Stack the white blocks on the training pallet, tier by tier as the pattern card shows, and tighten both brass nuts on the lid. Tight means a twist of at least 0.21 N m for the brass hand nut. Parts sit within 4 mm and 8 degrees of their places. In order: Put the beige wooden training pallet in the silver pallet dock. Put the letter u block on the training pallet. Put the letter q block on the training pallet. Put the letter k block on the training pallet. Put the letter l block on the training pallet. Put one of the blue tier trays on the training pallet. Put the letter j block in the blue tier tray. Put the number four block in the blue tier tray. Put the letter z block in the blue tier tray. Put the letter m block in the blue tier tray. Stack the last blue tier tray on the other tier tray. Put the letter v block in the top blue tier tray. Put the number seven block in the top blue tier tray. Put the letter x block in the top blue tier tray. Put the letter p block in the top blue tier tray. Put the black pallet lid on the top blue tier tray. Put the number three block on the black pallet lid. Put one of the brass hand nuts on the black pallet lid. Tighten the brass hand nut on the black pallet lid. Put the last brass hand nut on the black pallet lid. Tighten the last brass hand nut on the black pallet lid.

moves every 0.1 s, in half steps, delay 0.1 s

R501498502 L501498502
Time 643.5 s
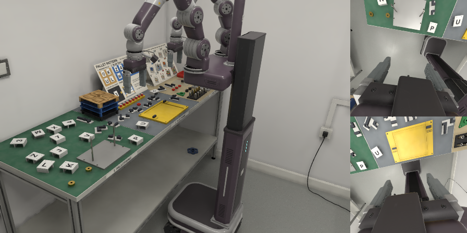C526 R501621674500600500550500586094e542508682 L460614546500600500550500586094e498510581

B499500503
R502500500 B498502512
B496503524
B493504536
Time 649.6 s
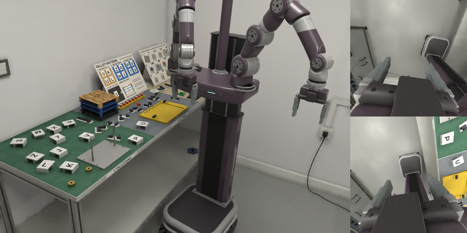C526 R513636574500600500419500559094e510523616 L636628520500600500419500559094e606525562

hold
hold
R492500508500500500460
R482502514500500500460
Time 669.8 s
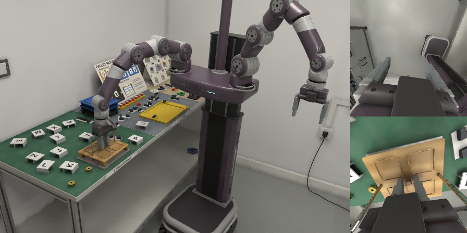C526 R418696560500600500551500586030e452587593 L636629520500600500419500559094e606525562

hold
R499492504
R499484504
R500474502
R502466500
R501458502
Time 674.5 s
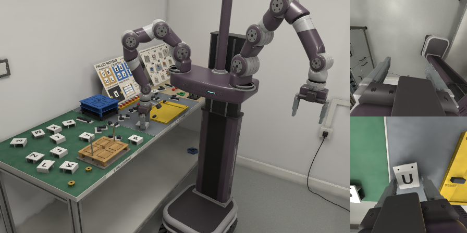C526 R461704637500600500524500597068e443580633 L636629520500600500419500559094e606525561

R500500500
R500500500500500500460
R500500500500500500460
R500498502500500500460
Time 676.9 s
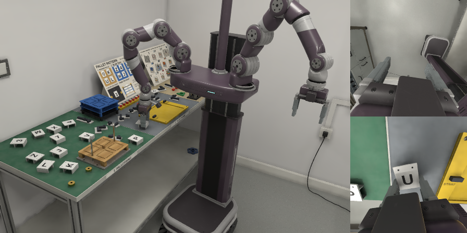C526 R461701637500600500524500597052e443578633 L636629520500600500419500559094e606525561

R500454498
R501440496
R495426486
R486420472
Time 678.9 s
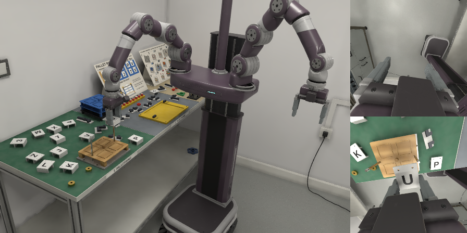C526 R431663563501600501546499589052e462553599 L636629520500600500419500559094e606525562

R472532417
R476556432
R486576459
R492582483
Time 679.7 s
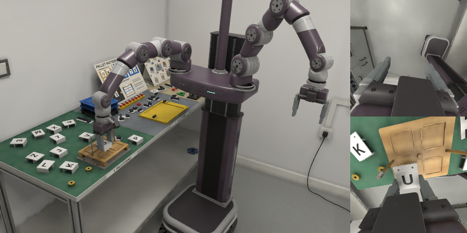C526 R424687545501600501548499588052e458584587 L636629520500600500419500559094e606525562

R499524504
R501518504
R501510502
R501506502
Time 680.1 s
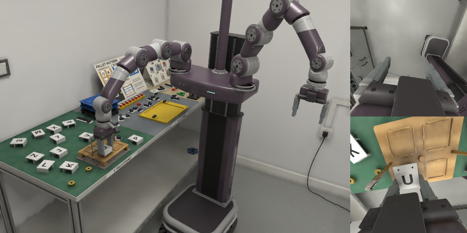C526 R424692545501600500548499588052e457589586 L636629520500600500419500559094e606525562

hold
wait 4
R501498504
hold
hold
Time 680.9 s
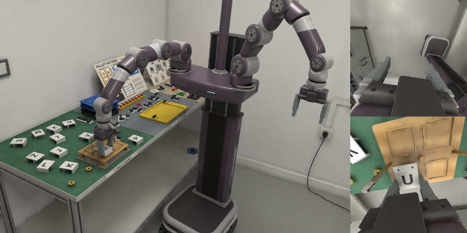C526 R425692545501600500548500588052e457590586 L636629520500600500419500559094e606525562

hold
R499500504
R497500503500502500500
R497500503
R497502503
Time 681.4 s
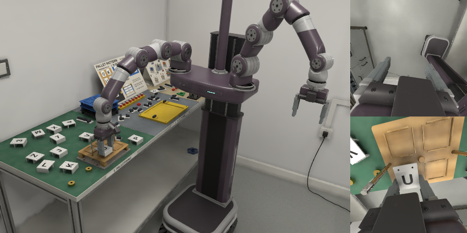C526 R424693546501600500548499587052e457590586 L636629520500600500419500559094e606525562

hold
R500500502
R500500502
R500502502
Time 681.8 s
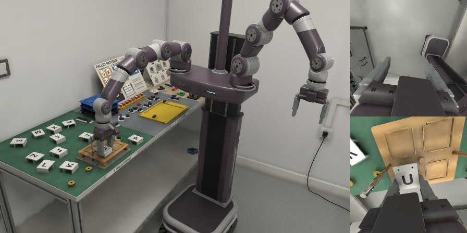C526 R424693546501600500548499588052e457591586 L636629520500600500419500559094e606525562

R500502502
R500502502
hold
R500502502
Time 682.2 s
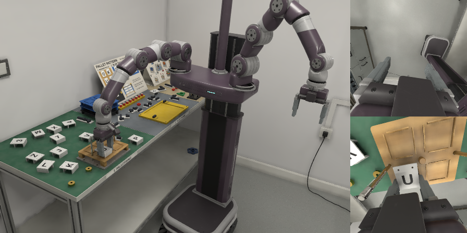C526 R424694546501600500548499588052e457592586 L636629520500600500419500559094e606525562

hold
R501502502
R501498502
hold
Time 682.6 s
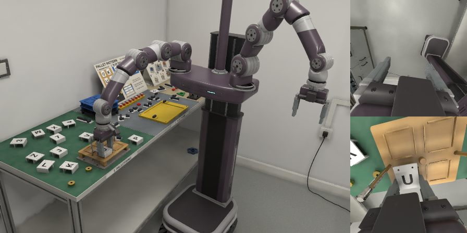C526 R424694545500600500548500587052e457592586 L636629520500600500419500559094e606525562

hold
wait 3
R499498504500500500515
R499498504500500502510
hold
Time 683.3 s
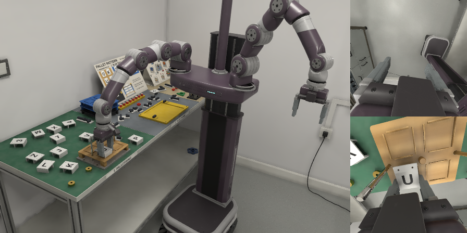C526 R424694546501600500548499588063e457592586 L636629520500600500419500559094e606525562

hold
hold
R501492502
R501484502
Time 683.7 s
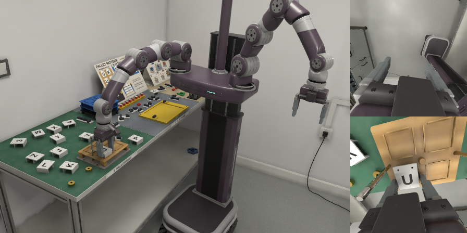C526 R424694546500600500548500588062e457591586 L636629520500600500419500559094e606525562

R500472502
R500460502
R500448502
R501446504
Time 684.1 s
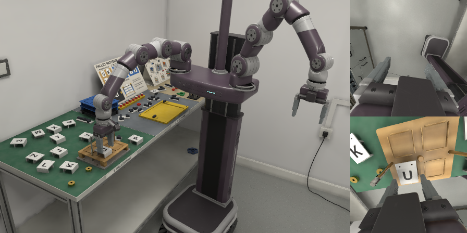C526 R424686546500600500548500588062e458584587 L636629520500600500419500559094e606525562

R501450504500500498500
R500460502
R500472502
R500484502
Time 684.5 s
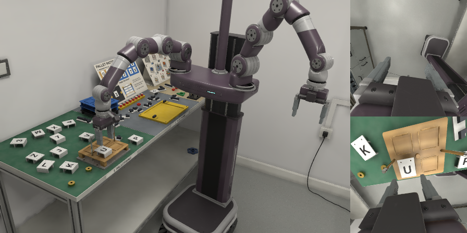C526 R424678546500600500548500588062e458578588 L636629520500600500419500559094e606525562

R500492502
hold
hold
R501490504500500500506
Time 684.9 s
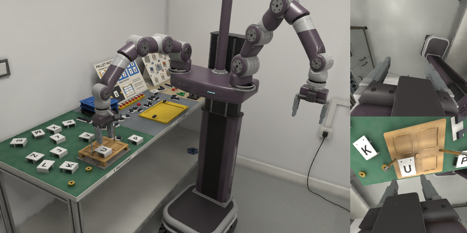C526 R424677546500600500548500588062e458577588 L636629520500600500419500559094e606525562

R501476504
R500456506
R500442515
R499444545
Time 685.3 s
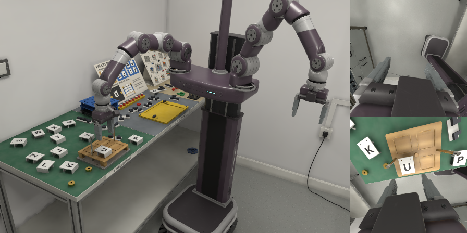C526 R424670546500600500548500588068e459573589 L636629520500600500419500559094e606525562

R499456578
R500474599
R500490607
R501498610500502498500
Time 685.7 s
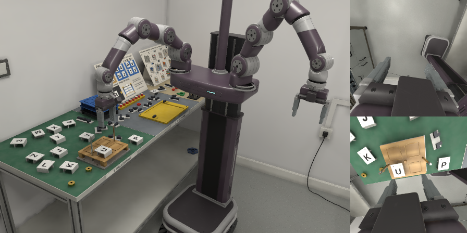C526 R424663563500600500548500588068e459558597 L636629520500600500419500559094e606525562

R502500608500506500500
R500500607502510500500
R499500609502516499500
R501500610502520499500
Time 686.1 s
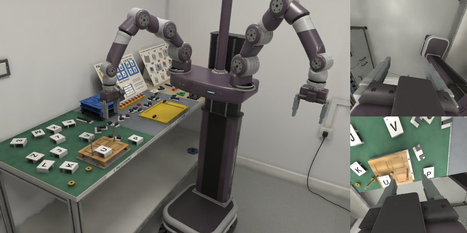C526 R425663585500600499553501585068e457549609 L636629520500600500419500559094e606525562

R503500610502526500500
R506500609502530500500
R510500608502534499500
R512502608500536498500
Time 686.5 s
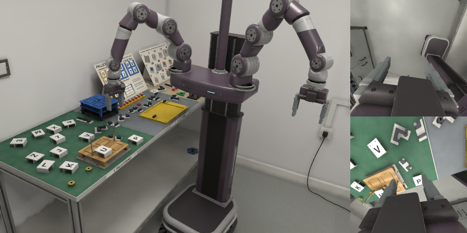C526 R426663608500600499569501573068e455544621 L636629520500600500419500559094e606525562

R512504606500536500500
R516504607502536500500
R519504606502536500500
R521506606502536499500
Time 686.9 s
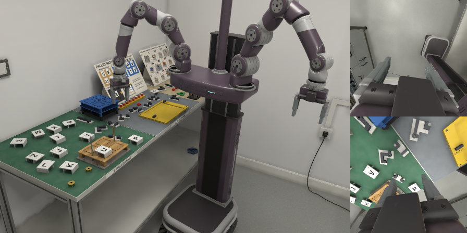C526 R429663630500600499585501552068e454542635 L636629520500600500419500559094e606525562

R523506605502536499500
R526506603502536499500
R527506604502536500500
R529510604502536500500
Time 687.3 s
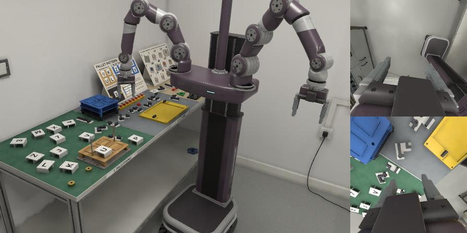C526 R435665654500600498597500525068e455541653 L636629520500600500419500559094e606525562

R532510603502536499500
R532510603502536499500
R532512603502536499500
R532514603502536499500
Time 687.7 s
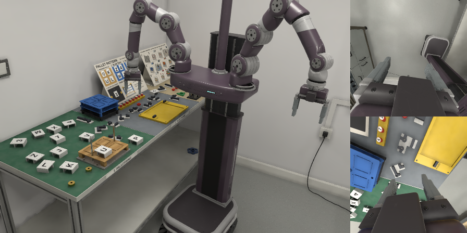C526 R442667676500600498600500498068e458542670 L636629520500600500419500559094e606525562

R532514603502536499500
R530512602502536500500
R528512602502536500500
R528512602502536499500
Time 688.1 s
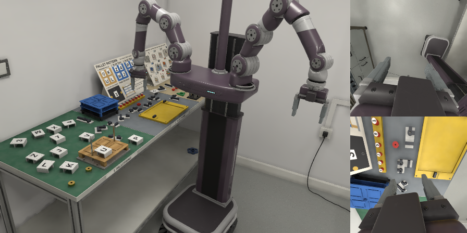C526 R447669695499600498597500475068e462545681 L636629520500600500419500559094e606525562

R528514602502536499500
R526516601504536499500
R526518601502534499500
R526518603502532499500
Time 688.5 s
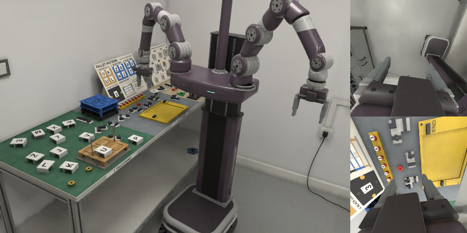C526 R453673716500600499587500451068e469550695 L636629520500600500419500559094e606525562

R524518603502528499500
R522518602502524499500
R522520602502518499500
R522520602502512500500
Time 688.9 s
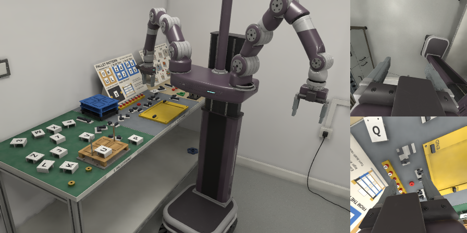C526 R459677738500600498576499435068e474558707 L636629520500600500419500559094e606525562

R522520602502508500500
R522520602
R520522600
R518534593
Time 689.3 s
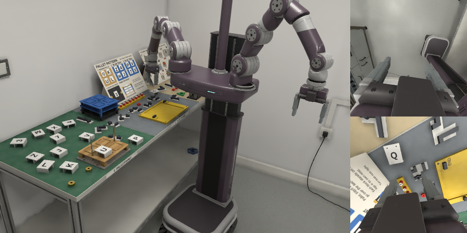C526 R464682762500600498573499432068e481574719 L636629520500600500419500559094e606525562

R516548582
R511556556
R506560533
R500554515
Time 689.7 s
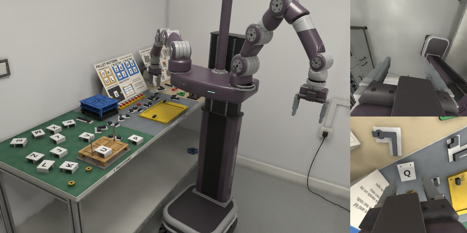C526 R467691774500600498573499432068e483589723 L636629520500600500419500559094e606525562

R499546504
R500538500
R500534498
R500528498
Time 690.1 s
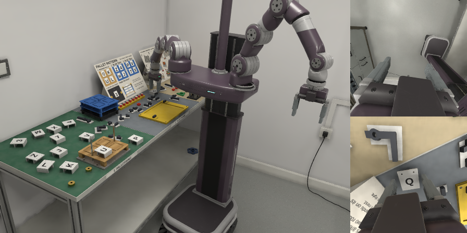C526 R467701775500600498573499432068e483601723 L636629520500600500419500559094e606525562

R500522498
R499514498
R499508498
hold
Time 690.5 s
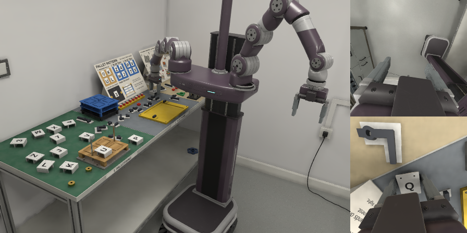C526 R467705775500600499573499432068e484607723 L636629520500600500419500559094e606525562

hold
R500498500502500500460
R500498500502500500460
R500498498500500500460
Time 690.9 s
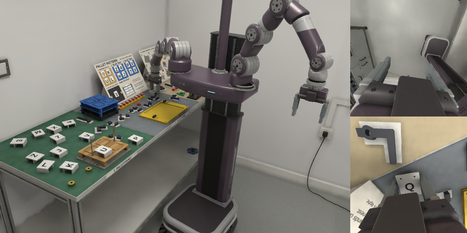C526 R467706776500600500573500432052e484607723 L636629520500600500419500559094e606525562

R499498498500500500490
R499498498500500500490
R499498498500500500490
R500498498
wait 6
R500498494
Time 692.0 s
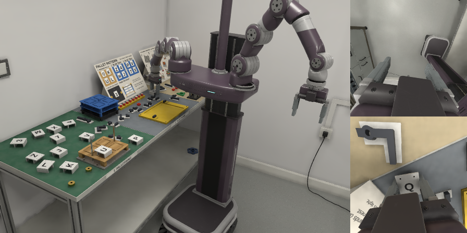C526 R467706775500600499573500432052e484607723 L636629520500600500419500559094e606525562

hold
R499498496
R499498498
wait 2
R500496498
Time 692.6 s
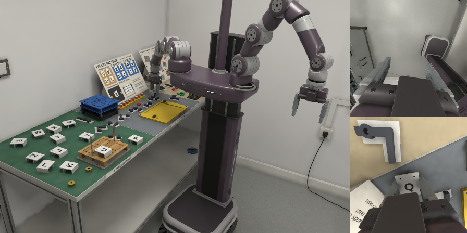C526 R467706775500600499573500432052e483606723 L636629520500600500419500559094e606525562

R500494498
R499488498
R499484496
R499476496
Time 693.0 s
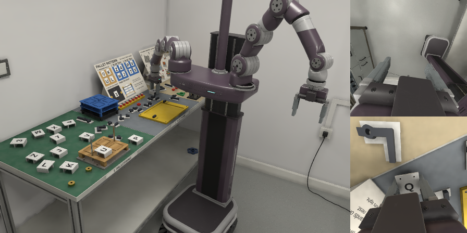C526 R467704775499600500573500432052e483603723 L636629520500600500419500559094e606525562

R501466496
R501452494
R502440490
R498430477
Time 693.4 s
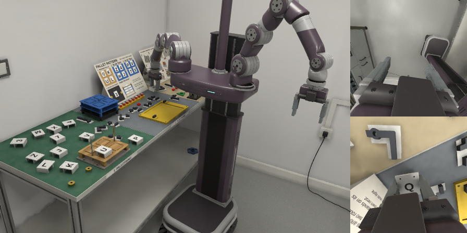C526 R467696774499600500573501432052e483596723 L636629520500600500419500559094e606525562

R492422457499498498500
R488428435499490498500
R484442418498482500500
R482458409498474500500
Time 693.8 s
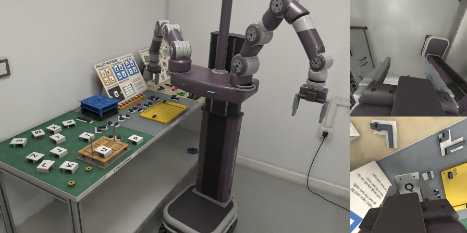C526 R465682764500600501576501435052e482576720 L636629520500600500419500559094e606525562

R482472407498468500500
R481480411498464500500
R483484413498464500500e479454470 Le500502500
R484486416498464500500
